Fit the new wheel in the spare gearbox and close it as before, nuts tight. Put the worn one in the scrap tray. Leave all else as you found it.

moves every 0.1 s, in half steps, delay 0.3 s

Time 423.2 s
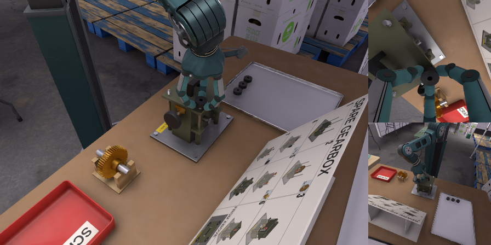C545 R511600370500600500484500401024t500480651i518510651m483510651e478523408

Rt500507497i490494495m510495495
Rt500499500i500500501m500500501
Rt500499500i501501500m499500500
Rt500499500i501501500m499501500
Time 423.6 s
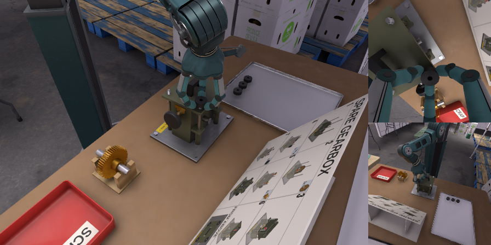C545 R511600370500600500485500401024t500480651i518510651m483510651e478523408

Rt500498500i501501499m499501499
Rt500495500i504502500m495503500
Rt500491500i506504500m492504500
Rt500493501
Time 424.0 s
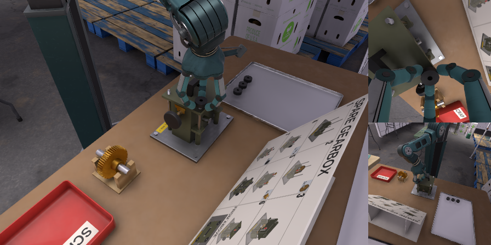C545 R511600370500600500485500401029t500477651i520512652m480511652e478523408

Rt500496501
Ri502501501
R498504500500512500500
R498508498500526500500
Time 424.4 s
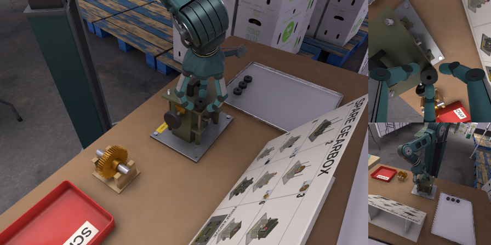C545 R511600370500600500485500401044t500469652i525515652m473515652e478523408

R500506498500538500500
R500500500500544500500
R498498502500548500500
R498500502500552500500
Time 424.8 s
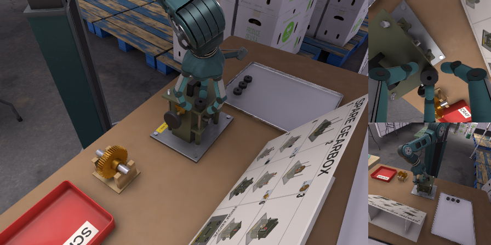C545 R511601370500600500472500404046t500469652i527516653m472516652e476525409

R500500500500554500500
R500500500500554500500
R500500500500556498500
R500500500498560498500
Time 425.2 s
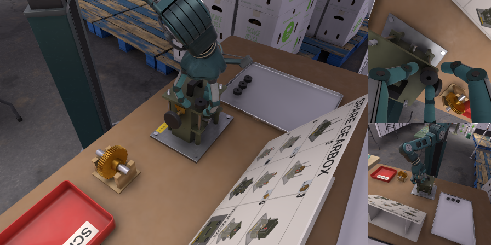C545 R510601370499600500438500422046t500469652i527516653m472516652e471533415

R500500500498564500500
R500500502500564500500
R500500502500542500500
hold
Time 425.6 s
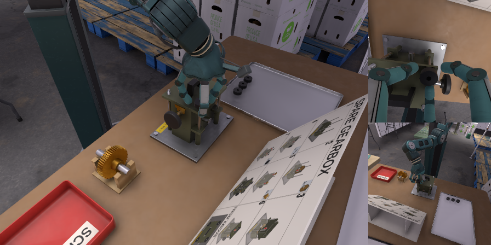C545 R511601369500600500410500456046t500469652i527516653m472516652e466540423

R500500498500502500500
hold
Rt500502501i498499500m501499501
Rt500507501i493496500m506497501
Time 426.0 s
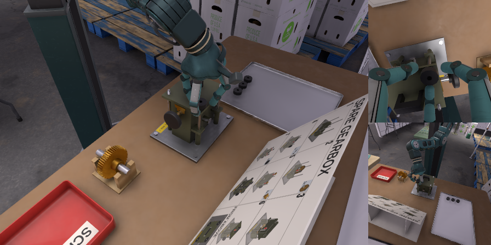C545 R510601370500600500402500480046t500469652i527516653m472516652e465542426

Rt500512500i489494500m510494500
Rt500506500i493496500m508495500
Rt500508497i491495496m509495496
Rt500516492i481489489m518489490
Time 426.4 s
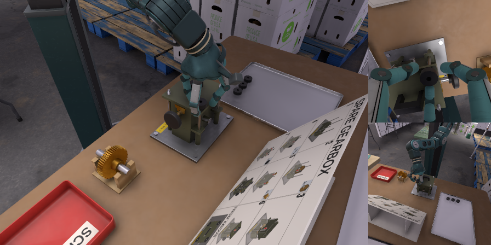C545 R510601370500600500402500480039t500473653i523514653m475514653e465542426

Rt500524487i473484481m527484482
Rt500519491i478487487m521488488
R500498500500498500500i479488488
R500494500500486500500
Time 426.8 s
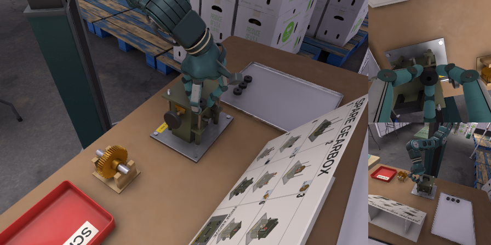C545 R510601370500600501402500480025t500479652i517510652m481511652e465542426

R500492502498470500500
R500492502500454500500t500520490i478487486m522487487
R500492502500440500500t500522488i475485483m525485484
R498494502500436500500t500524487i472484481m528483481
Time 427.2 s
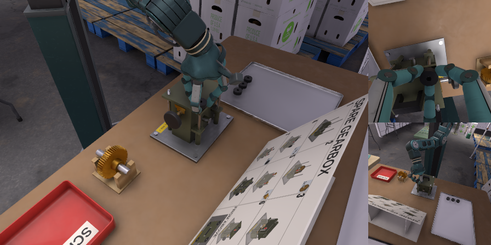C545 R510601370500600500404500473024t500479652i517510652m482510651e466541424

R498498502502438500500t500525486i472483480m529483480
R500500502502442500500i472483480
R500500502500444500500i472483480m529483480
R498500502500446502500
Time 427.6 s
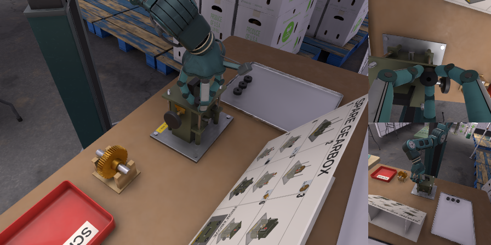C545 R511600370500600499424500434024t500480652i517510651m482510651e470535417

R498498500500448502500
R498498500500450500500
R498498500500454500500
R498498500500470502500
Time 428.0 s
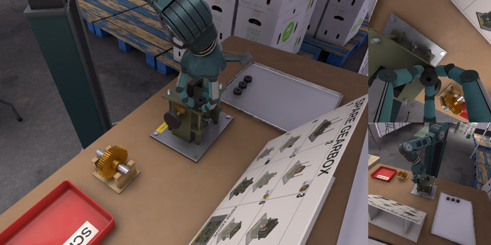C545 R511600370500600500458500409024t500480652i517510651m482510651e475528411

hold
hold
Rt500520490i477486485m524485485
Rt500508497i490494496m510494496
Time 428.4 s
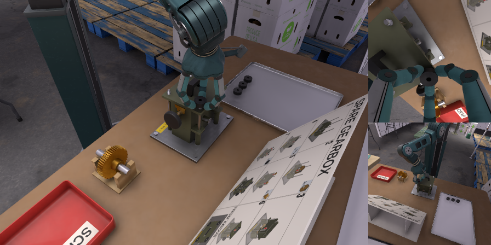C545 R511600370500600500485500401024t500480652i517510651m482510651e478523408

Rt500499500i500500501m500500501
Rt500499500i501500500m499501500
Rt500499499i501501499m499501499
Rt500498500i501501499m499501499
Rt500495500i504502500m496502500
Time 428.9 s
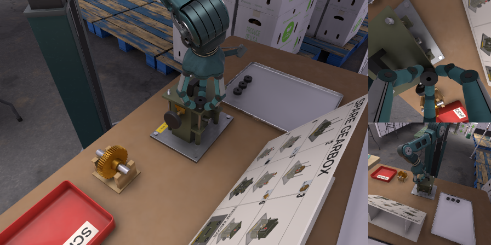C545 R511599370500600500485500401027t500478652i518510652m481511653e478523408

Rt500492500i508505500m493504500
R502500502
Rt500496500i505503500m496502500
hold
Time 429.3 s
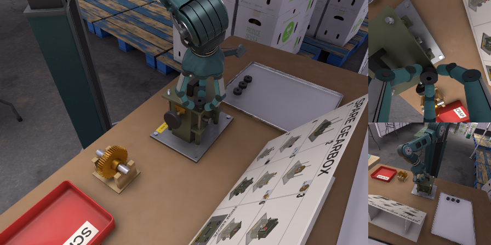C545 R510600370499600500485500401034t500474652i521512652m478513652e478523408

R500504500500512500500
R498508500500526500500
R498506500500538498500
R500502500500546498500
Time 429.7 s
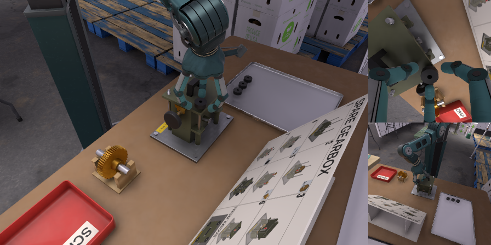C545 R511600370499600500484500401046t500469652i527516652m473515652e477524409

R500500500500548500500
R500500500500550500500
R500500500500554500500
R500500500500556500500
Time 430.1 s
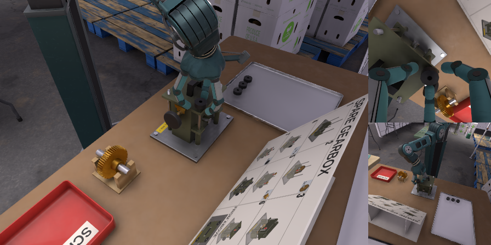C545 R510601370500600500455500411046t500469652i527516652m473515652e473530412

R500500500500556498500
R498500500500560498500
R500500500498564500500
R500500500498564500500
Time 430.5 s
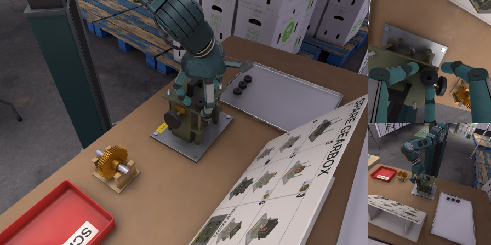C545 R511601370500600500423500437046t500469652i527516652m473515652e468536419

R500500502500542500500
hold
hold
hold
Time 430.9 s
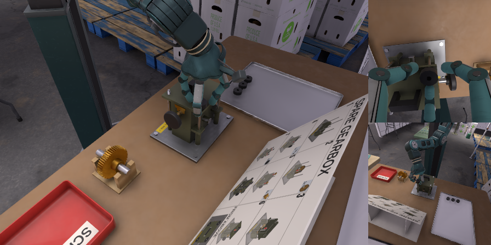C545 R510601370500600500402500478046t500469652i527516652m473515652e465542426

Rt500504501i497498501m503498501
Rt500509501i492495501m508495501
Rt500511500i490494500m510494500
Rt500503499i496498499m503498499
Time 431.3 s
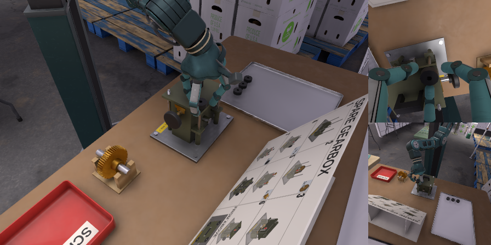C545 R510601370500600500402500480046t500469652i527516652m473515652e465542426

Rt500510496i488493494m512493494
Rt500519490i478487486m522487486
Rt500526486i470483479m530483479
Ri472484481
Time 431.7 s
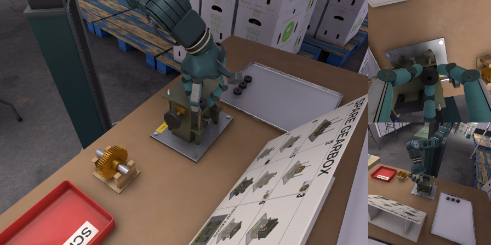C545 R510601370500600500402500480029t500476653i520511652m480511652e465542426

R500494500500494500500
R498490500500478500500
R498488498500462500500
R500488498500446498500
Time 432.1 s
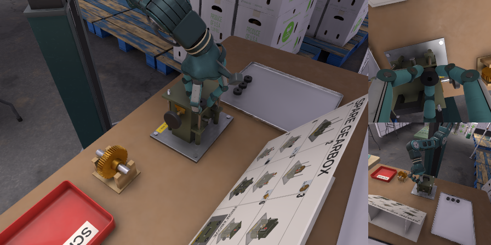C545 R511601370500600500402500480024t500479651i517510651m483510651e465542426

R500492498498438498500i471483480m526485482
R500498498500438500500
R500500498500440502500
R500500498500442500500
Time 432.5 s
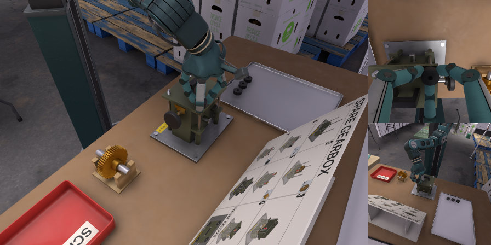C545 R510599370500600500414500449023t500480651i519511651m484509650e468538420

R502500498500444500500
R502498498500446500500
R502498498500448500500
R502500498500450500500
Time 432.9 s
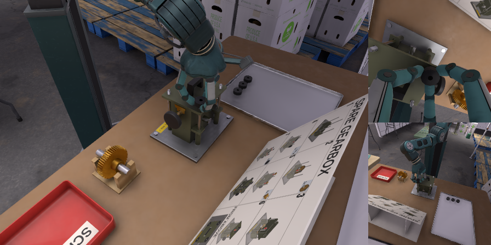C545 R510600370500600500444500417023t500480651i519511651m484509650e472531413

R502500500500458500500
R502500500500478502500
hold
R502500500
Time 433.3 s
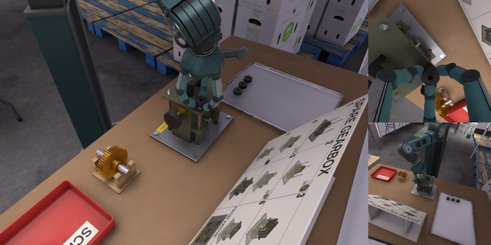C545 R510600370500600500480500402023t500480651i519511651m484509650e477524409

hold
R502496500500506500500
R502492500500520500500
R502488500500532498500t500522488i471482479m526486482
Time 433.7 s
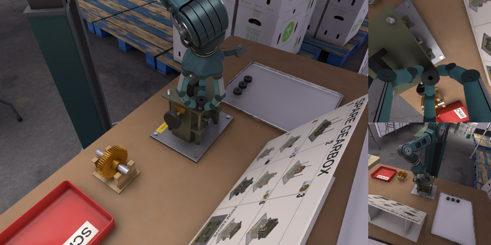C545 R510599370499600500485500401023t500480651i519511651m484509650e478523408

R500486502500536500500
R498484502500536500500
R498484502500536500500
R500484502500536500500
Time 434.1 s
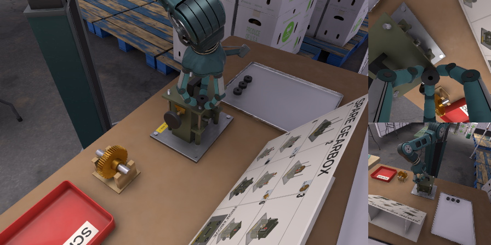C545 R511597370500600500469500405023t500480651i519511651m484509650e475527411

R504480504500536500500i471482480m526486483
R509478513500536500500i471482479m526487483
R518482527500536500500i470482479m526487483
R527488542500536500500i470482479m526487483
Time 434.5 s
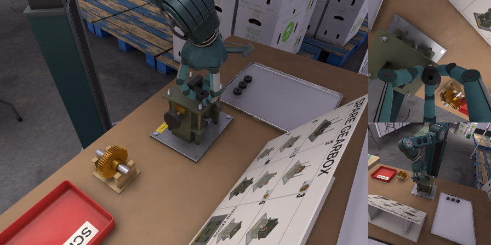C545 R511594370500600500444500417023t500480651i519511651m485509650e471533415

R536494551500536498500i470481479m526487484
R541498557500536498500i470481479m526487483
R545498557500536500500i470481479m526487483
R545502559500534500500i470481479m526487483
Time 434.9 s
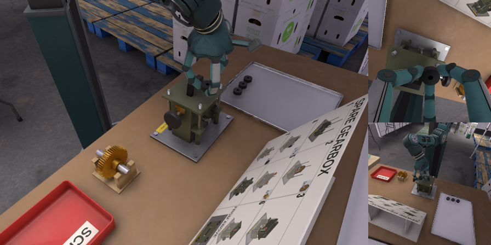C545 R516590377500600500423500436023t500480651i519511651m485509650e470540425

R543508561500532500500i470481479m526487483
R539518563500528500500i470481478m526488483
R535530567500522500500t501521489i470481478m526488483
R536538569500518498500t501521489i470481478m526488483
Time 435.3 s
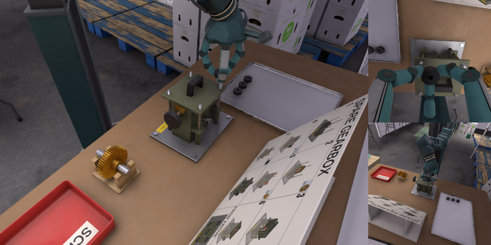C545 R525590390500600500409500459023t500480651i519511651m485509650e470545436

R538540569500516498500i470481478m526488483
R535542567500516500500i470481478m526488483
R533550562500514500500t501521489i470481479m526488484
R526562552500512498500t501521489i470481479m526488484
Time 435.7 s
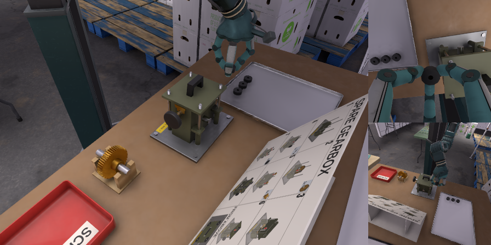C545 R534597405500600500403500475023t500481651i519511651m485509650e469549446

R517572539500508498500t501521489i470481478m526488483
R510578527500506500500t501521489i470481478m526488484
R505578518t501521489i470481478m526489484
R503572508t501521489i470481478m526489484
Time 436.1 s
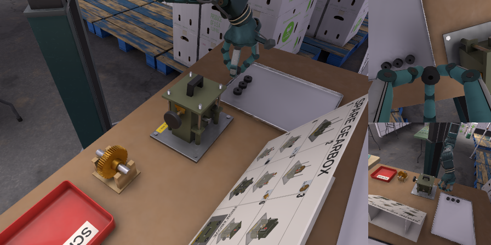C545 R540609418500600500401500485023t500481651i519511651m485509650e468551452

R500568502500500498500t501521489i470481478m526489484
R500558498t501521489i470481478m526489484
R500544500t501521489i470481478m526489484
R500532500t501521489i470481478m526489484
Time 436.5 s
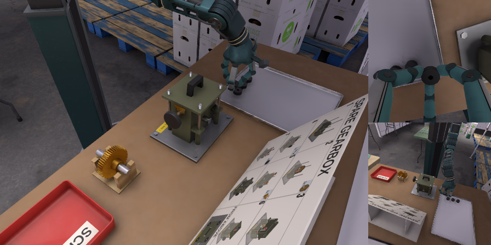C545 R541626421499600501401499487023t500481651i519511651m485509650e471550451

R500522502t501521489i470481478m526489484
R498516502t501521489i470481478m526489484
R500512502t501521489i470481478m526489484
R498510500t501521489i470481478m526489484
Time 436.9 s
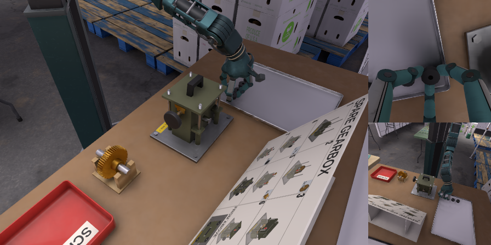C545 R541636421500600500401500487023t500481651i519511651m485509650e474548449

R496510500500500500500t501521489i471481478m526489484
Rt501521489i471481478m526490484
Rt501521489i471481478m526490484
Rt501521489i471481478m526490484
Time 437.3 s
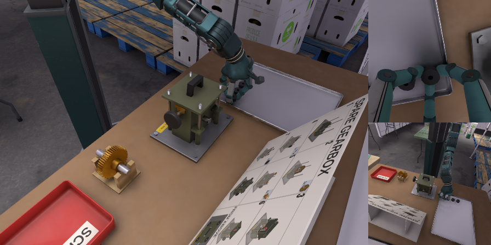C545 R542637421500600500401500487023t500480651i519511651m484509650e475548449

Rt501512495i482488490m515494493
Rt500501500i498499500m502499500
Rt500499500i501500500m499500500
Rt500499499i501501500m499500499
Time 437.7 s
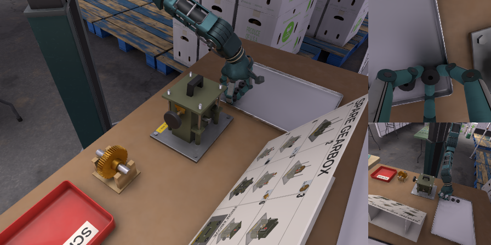C545 R542637421500600499401500487023t500480651i519511651m484509650e475548449

Rt500499499i502501500m499500499
Rt500498499i503502500m499500499
Rt500493501i509505502m494503501
Rt500491501i511507503m492504501
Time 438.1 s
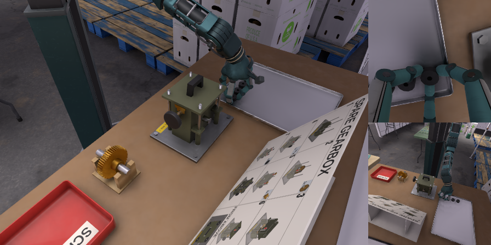C545 R542637421500600499401500487027t500477651i518511650m481511651e475548449

Rt500491502i514508504m491505502
Rt500492502i515509504m491505502
R496498498t500494502i516509505m492504502
R494482496t500495501i517510504
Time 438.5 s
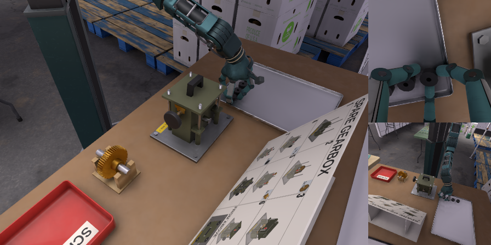C545 R542637421501600500401501487037t500470651i519511649m476514651e475548449

R496466496t500501500i514508503m499501501
R498456498t500503499m503498500
R498464502t500504500i496498500
R498482502i491495499
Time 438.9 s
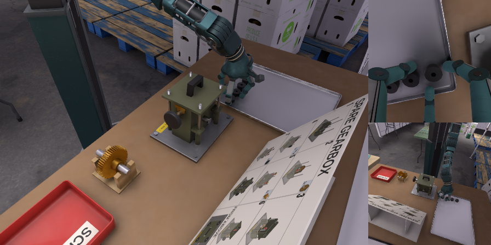C545 R541633421500600500401500487058t500465653i535520654m469518653e472549451

Rt500501500i490494498
hold
hold
hold
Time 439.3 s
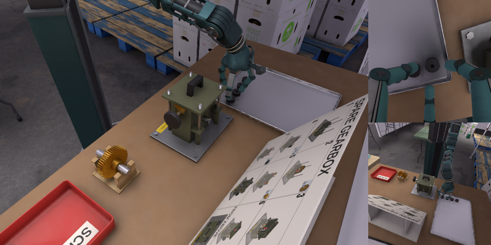C545 R541629421500600500401500487049t500468653i530517653m472516653e470550452

R494458498500506500500t500498500i502501500m499501500
R488418497500514500500t500494500i505503500m496503500
R481406493500516500500
R477412488500518502500
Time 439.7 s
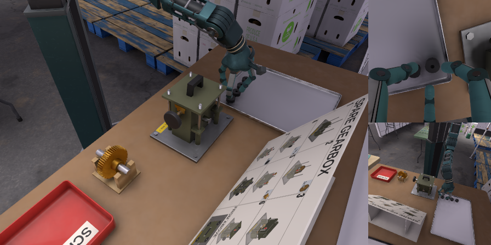C545 R541625421500600500401500489047t500468653i528516652m472516653e469551453

R470418478500526502500
R461424467500532502500
R455428457502534502500
R450432454502534502500
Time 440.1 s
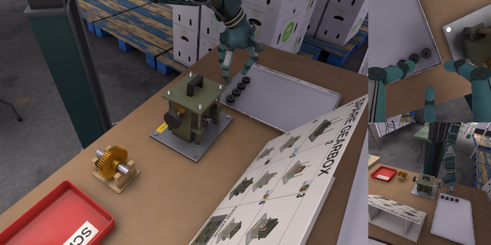C545 R536605418501600500400501504058t500463653i532519652m468518653e463552455

R448442452500534500500
R450456452500534502500
R454474451500528502500
R456490451498522502500
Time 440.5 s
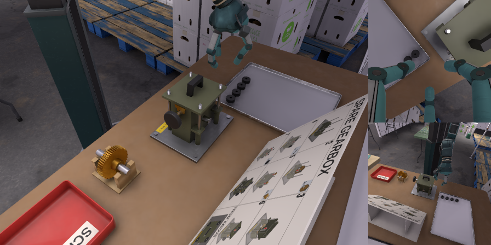C545 R525590408501600500404501530058t500462653i532519652m468519653e460553454

R456502453500520502500
R456506453500518502500
R458506453498518500500
R463506457498518500500
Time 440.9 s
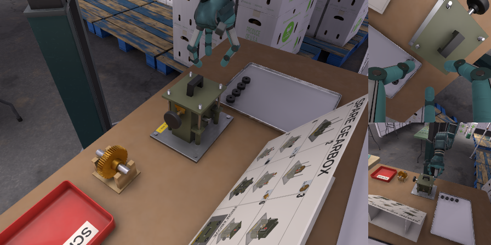C545 R515587397500600501412500547058t500462653i532519652m468519653e459553452

R476504474
hold
R500500500
hold
